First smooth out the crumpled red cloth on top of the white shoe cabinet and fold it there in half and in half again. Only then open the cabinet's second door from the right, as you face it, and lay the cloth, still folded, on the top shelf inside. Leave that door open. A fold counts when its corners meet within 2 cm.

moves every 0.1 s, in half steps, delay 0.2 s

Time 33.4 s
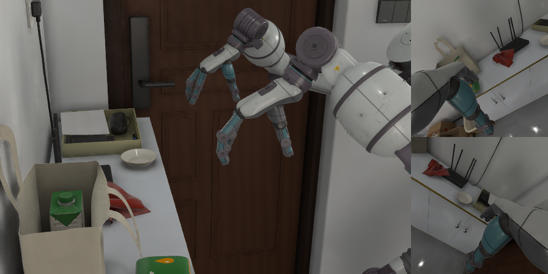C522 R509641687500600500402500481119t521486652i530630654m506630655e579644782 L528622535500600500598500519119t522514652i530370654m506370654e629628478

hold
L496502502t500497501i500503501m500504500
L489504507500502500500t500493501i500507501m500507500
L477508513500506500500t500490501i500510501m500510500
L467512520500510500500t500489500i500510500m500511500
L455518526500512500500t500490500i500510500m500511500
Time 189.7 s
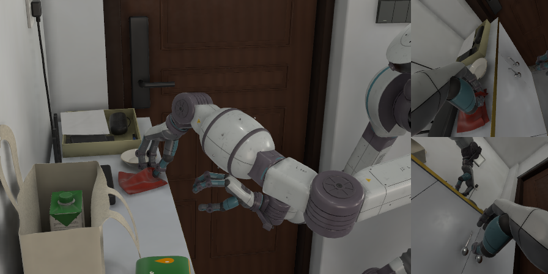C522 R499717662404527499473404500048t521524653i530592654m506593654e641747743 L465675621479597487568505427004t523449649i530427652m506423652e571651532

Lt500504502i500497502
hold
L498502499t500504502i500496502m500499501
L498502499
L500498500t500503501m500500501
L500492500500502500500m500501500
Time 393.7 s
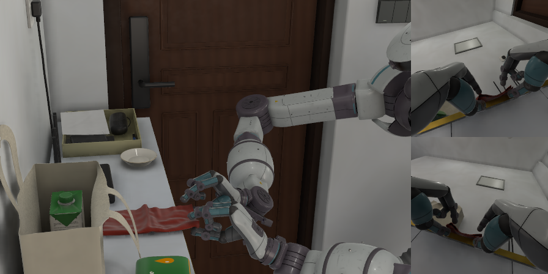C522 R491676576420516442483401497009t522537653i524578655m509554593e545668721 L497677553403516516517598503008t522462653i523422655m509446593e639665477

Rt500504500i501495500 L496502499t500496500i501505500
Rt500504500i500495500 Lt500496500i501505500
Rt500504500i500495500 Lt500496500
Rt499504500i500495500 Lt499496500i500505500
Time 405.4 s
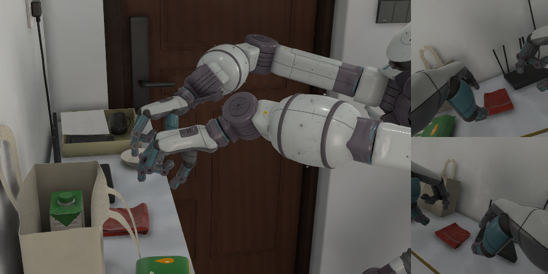C522 R465647590476588458416460464031t521522653i521594655m509554593e546616729 L475646550462592511590534525034t521479653i521404655m509445593e618605489

R483512464523470503500t500496500 L540502468497504500500t500501500i500502500m499500500e543534467
R481512465523470503500i500501500 L540502468497504500500t500498500i500502500m500500501e544534469
R483512464524470506500 L540502468498504499500t500497500i500504500m500500501e546522473
R485512463524470506500 L540498468500504500500t500500501i500500501m500500501e548510477
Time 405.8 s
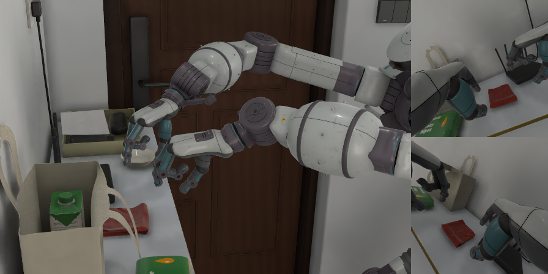C522 R462650583482593469426466442046t521512653i521603655m509554593e544612718 L484646544461591511591536522024t522473653i522412654m509445591e627609483

R484512465524470506500 L539500469499504502500t500499500i500501500
R483516464522470507500 L539502472i500498500
R480516464523472510500 L535502474499502502500
R479518466520472513500 L532504479499502502500
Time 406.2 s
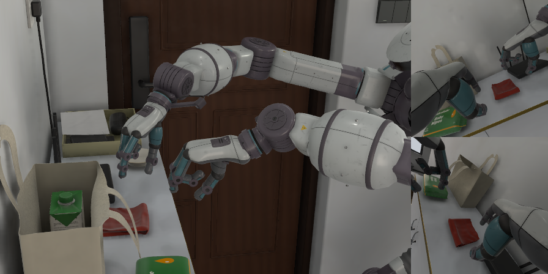C522 R458652576484597482443476422047t521511653i521604655m509554593e541614703 L493646537461591510591537519023t522473653i522412655m508446593e637613478

R479516466518472516500 L529504482499502502500
R479518468518472519500 L525504487
R476520469517472521500 L524504488500500503500
R476520469517472521500 L524506488500500503500
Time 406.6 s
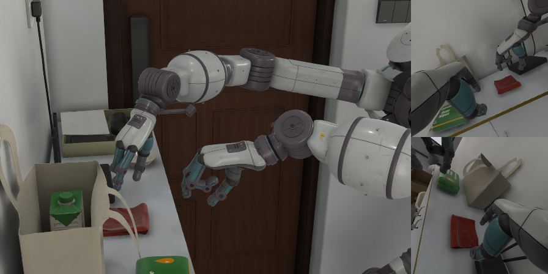C522 R454656568478597493463485408047t521511653i521604655m509554593e540619688 L500647532459591510591539517023t522472653i522412655m508446593e645617474

R476522469515472519500 L524508488500500503500e526526490
R479520468514474518500 L521506489500500503500
R481524475513478515500 L517506491499500502500
R486526482510480513500 L513502493
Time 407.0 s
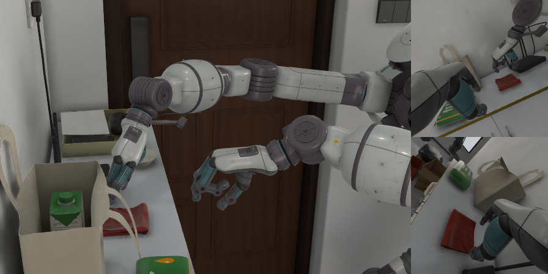C522 R448660562465594498486493401047t521511653i521604655m509554593e540623674 L505648530457590510590541517023t522472653i522412655m508446593e651621472

R492526491507486508500 L508502496
R495524496503492502500e505506491 L504500498
R498518499502496501500e503500500 L502500501
R499512502e500506503
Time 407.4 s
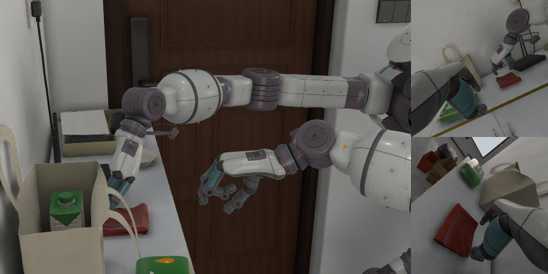C522 R445665558457590499501499400047t521511653i521604655m509554593e542627664 L508649528456590509589542517023t522472653i522412655m508446593e655623471

hold
L500502500
hold
R501500498
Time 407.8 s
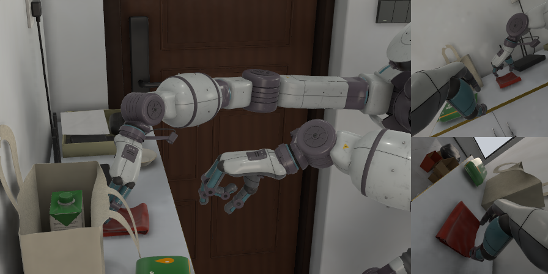C522 R444668558456590499503500400047t521511653i521604655m509554593e542628664 L508649528457590509589542517023t522472653i522411655m508446593e655623471

R501500498
R500504500
R498510499
R498514499499498502500
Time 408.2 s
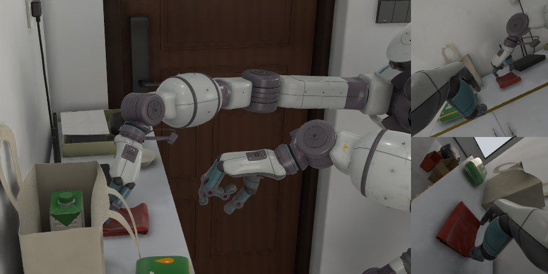C522 R444668557456590499503500400047t521511653i521604655m509554593e542628664 L508649528457590509589542517023t522472653i522411655m508446593e655623471

R497516498
R497514498500496500500
R502510494500494500500
R501508496500496500500
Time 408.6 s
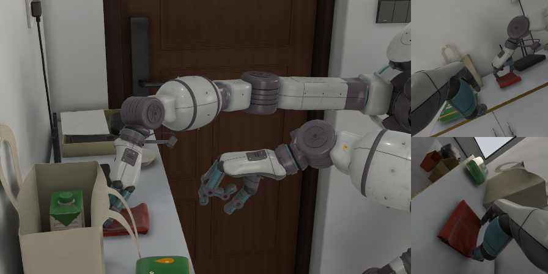C522 R444671557456590498504500400047t521511653i521604655m509554593e541630664 L508649528457590509589542517023t522472653i522411655m508446593e655623471

R500508497500496500500
R500508497500496500500
R500506497500496500500
hold
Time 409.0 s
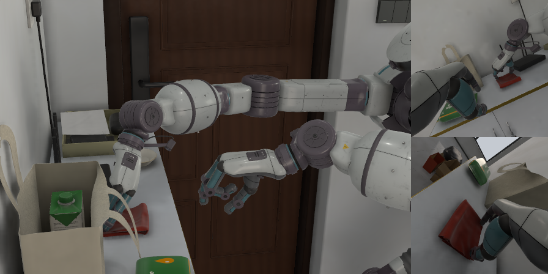C522 R444673556456590496507500400047t521511653i521604655m509554593e542631662 L508649528457590509589542517023t522472653i522411655m508446593e655623471

hold
hold
R501502498
R501504498
R500506500 L500500500
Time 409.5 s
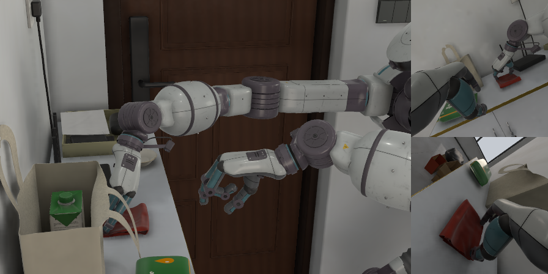C522 R444673556456590496509500400047t521511653i521604655m509554593e542632661 L508649528457590509589542517023t522472653i522411655m508446593e655623471

R499506502
R497506500t501501500
hold
R498506499
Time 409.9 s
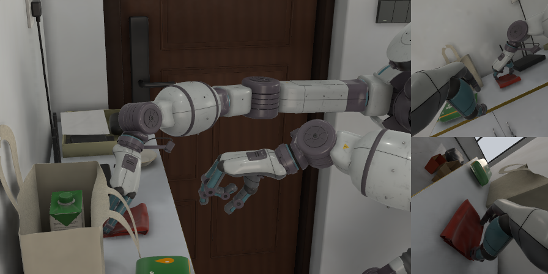C522 R444674556456590496509500400047t520511653i521604655m509554593e542632662 L508649528457590509589542517023t522472653i522411655m508446593e655623471

Rt502501500
R500508500
Ri501501500
R499506502500504497500
R499506502500510497500
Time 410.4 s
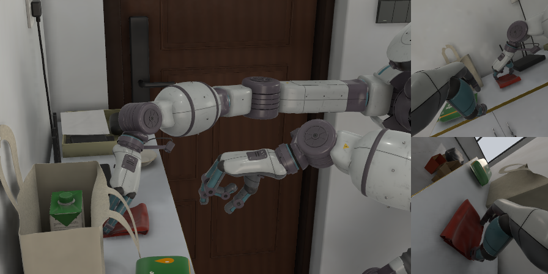C522 R444674556456590496509500400047t520511653i521604655m509554593e542632662 L508649528457590509589542517023t522472653i522411655m508446593e655623471

R502508504500520497500t503501501
R504506508499528494500
R503506512501534493500i500499500
R503508510499536494500t504499500
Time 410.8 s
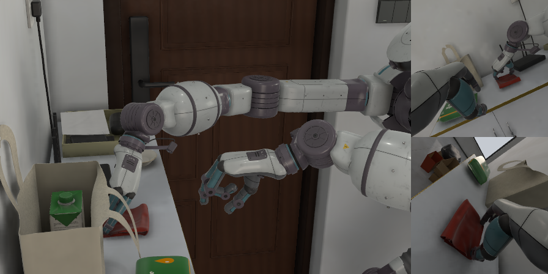C522 R445674556457590499501499400047t520512653i522605655m509554593e542631664 L508649528457590509589542517023t522472653i522411655m508446593e655623471

R504508508499536494500i500498500
R505506509499534494500
R504506511498534493500t505499500
R506508512496536495500t504499500i500498500
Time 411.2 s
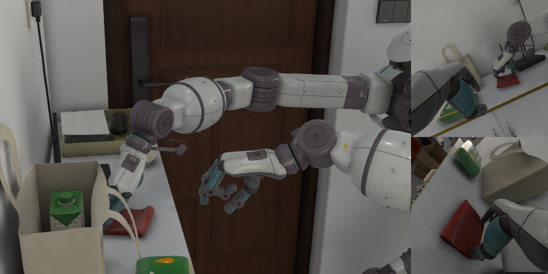C522 R446674558461592508479500402047t520513653i521605654m509554593e541627667 L508649528457590509589542517023t522472653i522411655m508446593e655623471

R507508511498536496500
R508506509496536495500
R508506509496536495500i501498500
R508506509496536495500t504498501
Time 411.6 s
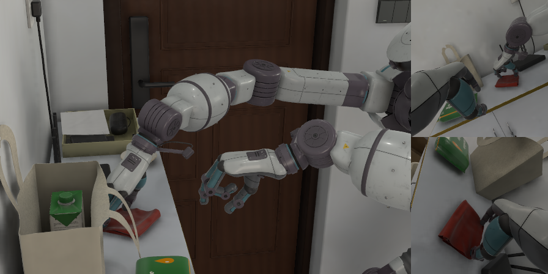C522 R448674561469593517452500412047t521512653i521604654m509554593e542622668 L509649528457590509589542517023t522472653i522411655m508446593e655623471

R509506507496536495500
R509508507497536498500i500499501
R511508509497536498500
R511506509495536496500t503500500
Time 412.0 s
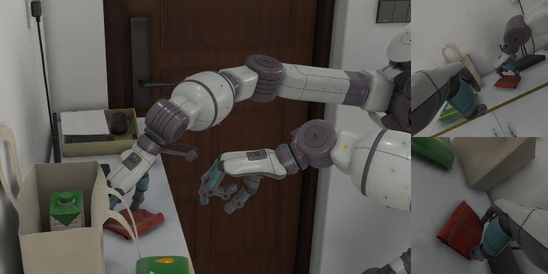C522 R450674563476595521433500425047t522511653i522604654m509554593e542619666 L508649528457590509589542517023t522472653i522411655m508446593e655623471

R511508509495536496500t501499500
R512508507495536496500t500505500i501494500m500500498
R514508505497536498500t500511499i501488499m500499496
R514506505497536498500t501514499i502485499
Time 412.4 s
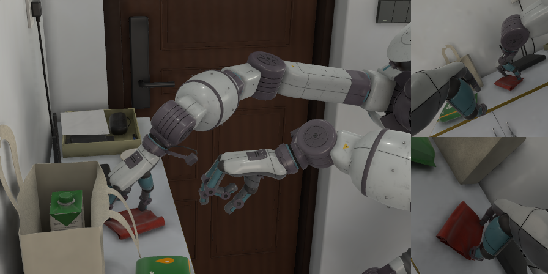C522 R453674565486596523415500448047t522512654i521604655m509554593e543616664 L508649528457590509589542517023t522472653i522411655m508446593e655623471

R514506505496536499500t501511499i501488499m500500496
R514506505496536499500t501507499i501492499m500500496
R512506504497530498500t501504500i500496500m500500496
R510506503497524498500t501501500m500500496
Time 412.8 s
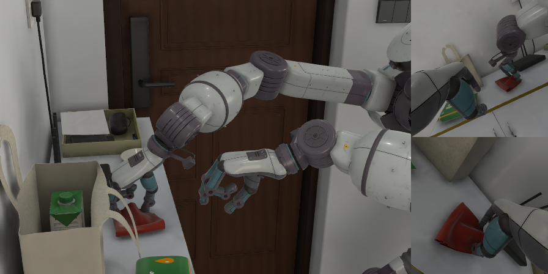C522 R456674566493597522404499472028t521524653i522591654m509553588e544615661 L508649528457590509589542517023t522472653i522411655m508446593e655623471

R506506502498516499500m500501497
Rm500501499
R500508500501502498500t500499501i500499500m500501502
Rm500500504
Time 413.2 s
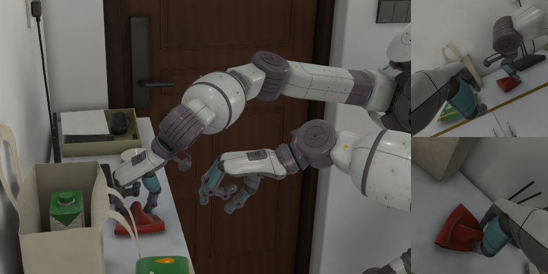C522 R458674567497598520401500489023t521528652i522588654m509554584e545615659 L508649528457590509589542517023t522472653i522411655m508446593e655623471

Rm500500504
Rt500498500i500501500m500500503
Rt500491501i499508501m500500503
Rt500485500i499515500m500500503
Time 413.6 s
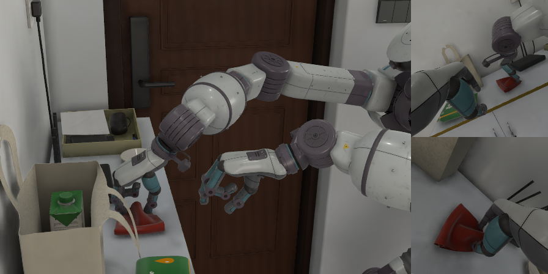C522 R459674567498598521400500491023t521528653i522588654m509554587e545615658 L508649528457590509589542517023t522472653i522411655m508446593e655623471

Rt500484500i499517500m500500503
R499508502t501487500i500515500m500500504
Rt501490500i500511500
Rt502493500i501507500
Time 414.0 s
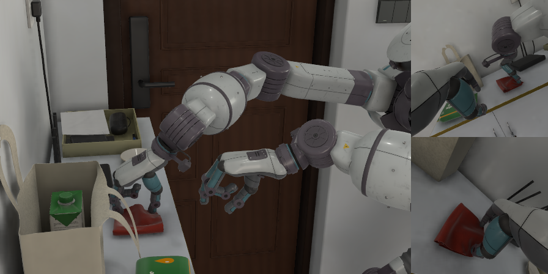C522 R459674567498598521400500491041t520515653i521600654m509554590e545615658 L509649528457590509589542517023t522472653i522411655m508446593e655623471

Ri501505500
hold
R501504498t501503500i500498500m500500499
Rt500509500i500492500m500500497
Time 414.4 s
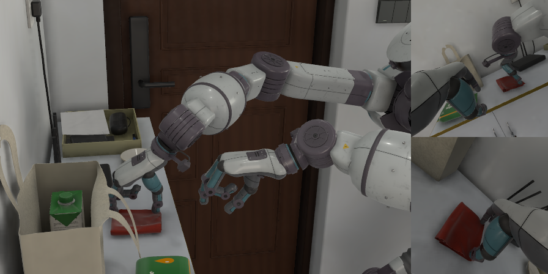C522 R458674567498598521400500491053t521509653i522609655m509554593e545615658 L508649528457590509589542517023t522472653i522411655m508446593e655623471

R500502500t501515499i501486500m500499496
Rt501516499i501485500m500500496
Rt501511499m500500496
Rt500506500i500494500m500500496
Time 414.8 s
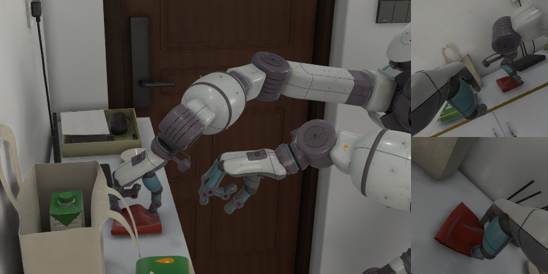C522 R459674567498598521400500491038t521519653i522599655m509554590e545615658 L508649528457590509589542517023t522472653i522411655m508446593e655623471

Rm500500496
Rm500500496
Ri500498500m500501497
R500502500m500501500
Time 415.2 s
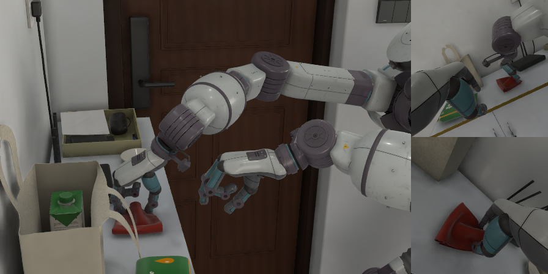C522 R459674567498598521400500491026t521526653i522592655m509554585e545615658 L508649528457590509589542517023t522472653i522411655m508446593e655623471

Ri500499500m500500503
Rm500500504
Rm500500504
Rm500500503
Rm500500503
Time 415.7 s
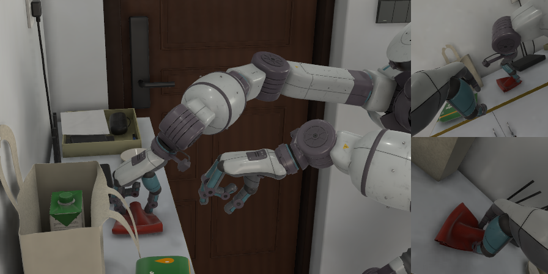C522 R459674567498598521400500491026t521527653i522591655m509554586e545615658 L508649528457590509589542517023t522472653i522411655m508446593e655623471

hold
Rt500498501i500502500m500500502
Rt500490501i499510500m500500502
Rt500481500i499518500m500500502
Rt500479500i499518500m500500503
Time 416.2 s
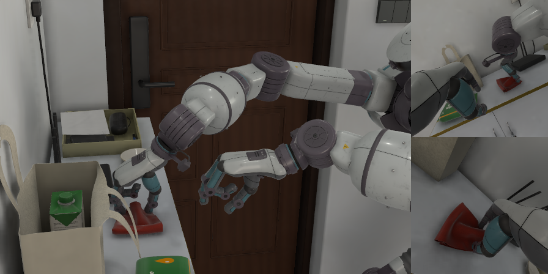C522 R459674567498598521400500491026t521526653i522592655m509554590e545615658 L508649528457590509589542517023t522472653i522411655m508446593e655623471

Rt501482499i501514499
Rt501488499i501509499
Rt501492499
Ri500500501
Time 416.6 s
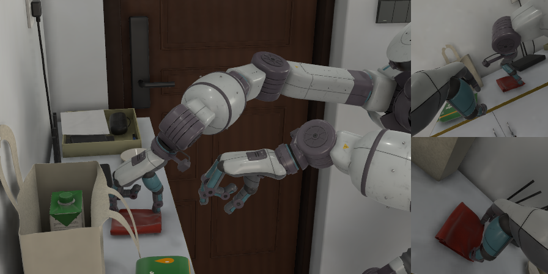C522 R459674567498598521400500491057t521506653i521611655m509554593e545615658 L508649528457590509589542517023t522472653i522411655m508446593e655623471

Rt500498500i500497501
R500502500t500500501
Rt500507501i500495500m500500499
Rt500515501i500489500m500500496
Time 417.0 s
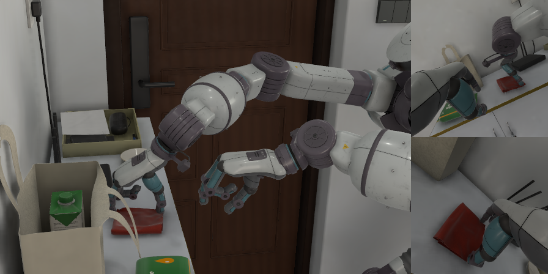C522 R459674567498598521400500491066t522498652i522614655m509554593e545615658 L508649528457590509589542517023t522472653i522411655m508446593e655623471

Rt501521501i501483501
Rt501517500i501486500m500500496
R498504499m500500496
Rt500507499i500494499m500500496
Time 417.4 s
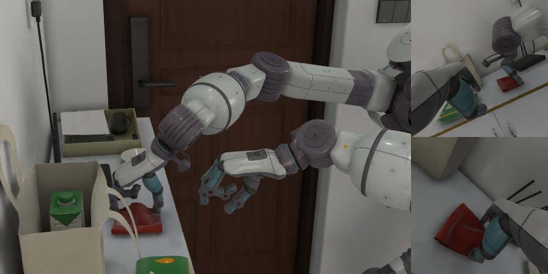C522 R459674567499598521400500491048t521510654i522603655m509554590e545615658 L508649528457590509589542517023t522472653i522411655m508446593e655623471

R500504500m500500496
Rm500500496
Rt500502500
Ri500498500m500500501
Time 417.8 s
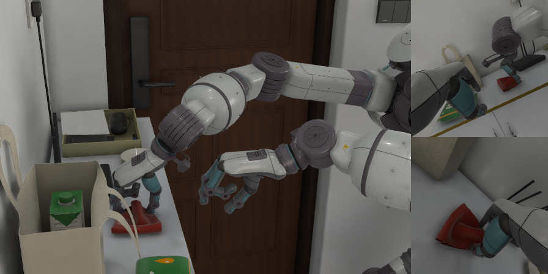C522 R459674567498598521400500491032t522522653i522594655m509555585e545615658 L508649528457590509589542517023t522472653i522411655m508446593e655623471

hold
R500500500m500500504
R500496500m500500504
R500490500e497508500
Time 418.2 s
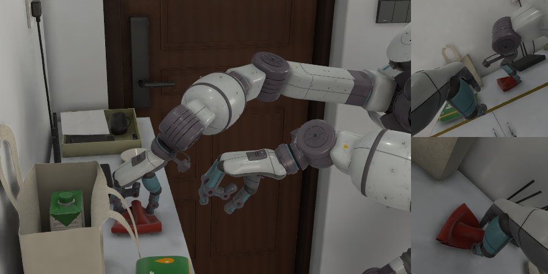C522 R459674567498598521400500491030t521523653i522593655m509555585e545615658 L508649528457590509589542517023t522472653i522411655m508446593e655623471

R500482500m500500503e498510503
R500474500e500500503
R500460500m500500502e501494498
R502454504499500502500e500494510
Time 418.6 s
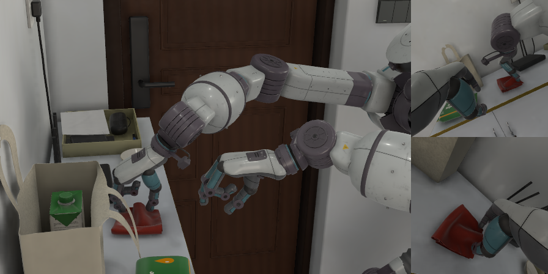C522 R459672567498598521400500491029t521524653i522592655m509554588e545616658 L508649528457590509589541517023t522472653i522411655m508446593e655624471

R507458511495498504500t500497500i499503500m500500503e493494532
R511458521491496508500t500494500i499507500e487490563
R519464535485494513500t500490500i500510500e484488602
R526470545477492517500t500489500i500511500e483488626
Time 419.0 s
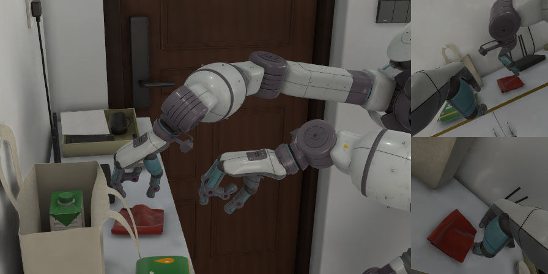C522 R460662568496598518401498490031t521523653i522593655m509554592e544615661 L508649528456590510589542517023t522472653i522411655m508446593e655623471

R531470552475490519500t500488500i500511500e490488634
R534472551475490519500t500489500i500510500
R532478547477490517500
R527484541479492514500
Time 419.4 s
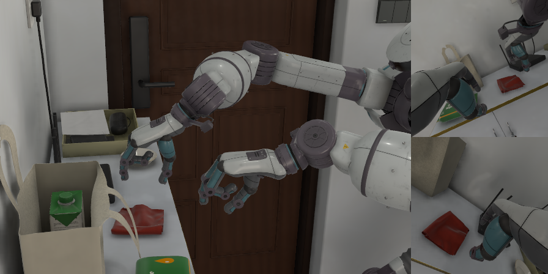C522 R465655577481598502403482485051t521509653i521607655m509554593e541612686 L508649528457590509589542517023t522472653i522411655m508446593e655623471

R517490531484494511500
R511494519491496505500
R505496506496498502500
hold
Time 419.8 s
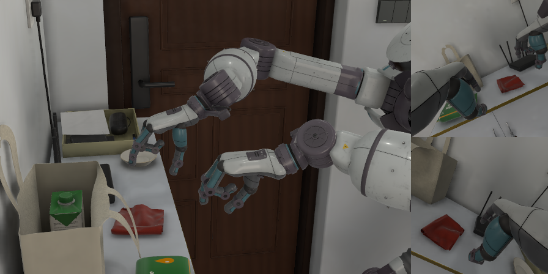C522 R469652585471595487406469483059t521504653i522612655m509554593e542614707 L508649528457590509589542517023t522472653i522411655m508446593e655623471

hold
hold
Lt500501500i500499500
R500500500 Lt499508502i500491502m500500507
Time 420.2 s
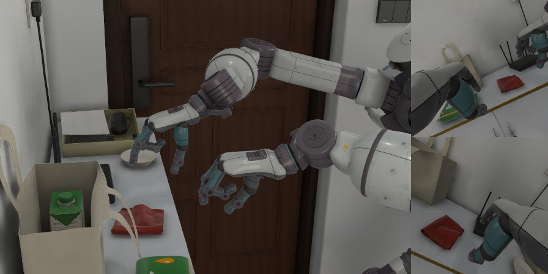C522 R470651585471595486407469483059t521504653i522612655m509554593e542615710 L508649528457590509589542517023t522472653i522411655m508446593e655623471

Lt500518502i500479502m499493531
Lt500531501i503468500m497462555
Lt500532498i506470497m499436550
Lt500523497i504486498m502437528
Lt500512497i504492498m499466506
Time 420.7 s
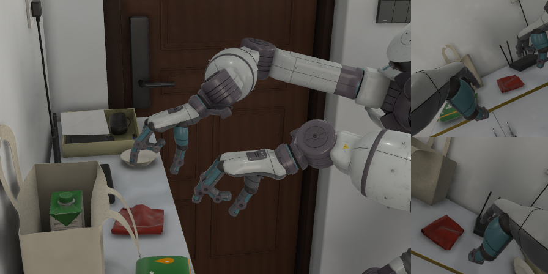C522 R470651585471595486407469483059t521504653i522612655m509554593e542615710 L508649528457590509589542517056t521490655i525389657m507439626e655623471

Lm499482500
Li501497499m498490500
hold
Rt500499500i500501500m500500501
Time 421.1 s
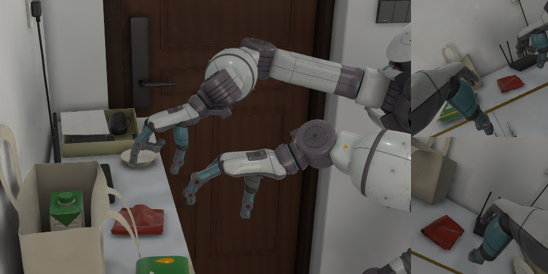C522 R470651585471595486407469483059t521504653i522612655m509554593e542615710 L508649528457590509589542517119t521513652i530372654m507377655e655623471

Rt500496500i502505500m499502509
Rt500490500i504510500m498512536
Rt500487500i507511500m497546556
Rt500489499i506512499m498564549
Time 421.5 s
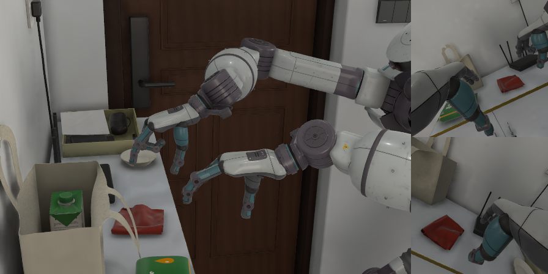C522 R470651585471595486407469483061t521503653i522613655m509554595e542615710 L508649528457590509589542517119t521514652i530370653m506370655e655623471

Rt500492499m499554524
Ri502504499m500528504
Ri501501500m500517500
Rm500511500
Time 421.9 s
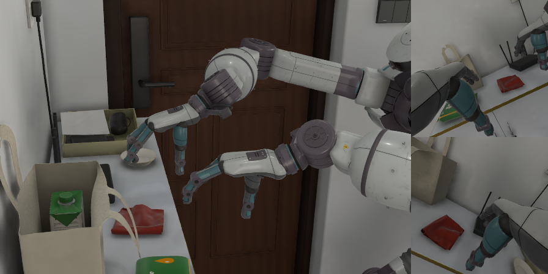C522 R470651585471595486406469483112t521488652i529628654m506613655e542615710 L508649528457590509589542517119t521514652i530370653m506370655e655623471

Ri500501500
Rt500502501i500497501m500501500 Lt500496501i500502501
R504502505t500508501i500494501m500496499 L495500504t500492502i500507501m500504500
R509502512500500503500t500512502i500492501m500492500 L488502509498500499500t500489501i500510501m500507500
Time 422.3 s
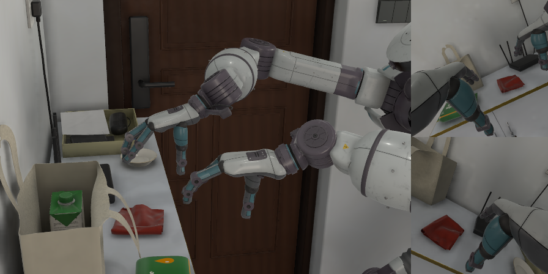C522 R470651585471595486407469483119t521487652i530630654m506630655e542615710 L508649528457590509589542517119t521514652i530370653m506370655e655623471

R517504523499500507500t500513501i500491500m500490500e507496533 L478504516499500494500t500488501i500511500m500510500
R525506537500500510500t500511500m500490500e510494543 L466506521497502490500t500489500m500511500
R532506550500502513500t500510500m500489500 L452506529497502488500t500490500i500505499m500511500
R539512558502502514500t500509500i500497499m500489500 L445510536495500486500t500490500i500507500m500511500
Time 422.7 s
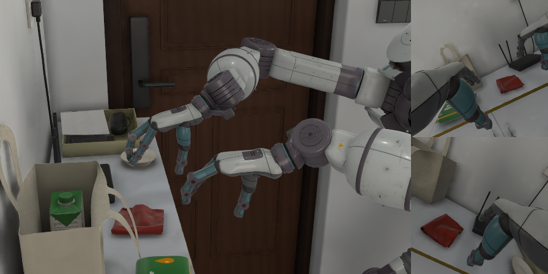C522 R472652588469594486407467483102t521498654i530618657m506622655e542615713 L506649530458590509590540517102t521502654i530382656m506377655e652622472

R541512562501502516500t500510500i500493499m500489500 L439510539497500485500t500489500i500509500m500511500
R542512563501502516500t500510500i500490500m500489500e520506566 L439510539495500484500t500490500i500511500m500511500e419466539
R543510561502502517500t500509500i500490500m500489500e521504562 L441508537494500485500t500491500i500511500m500511500e421466543
R543510561502502517500t500509500i500490500m500489500e522508560 L441506537495502486500t500492500i500511500m500511500e420470547
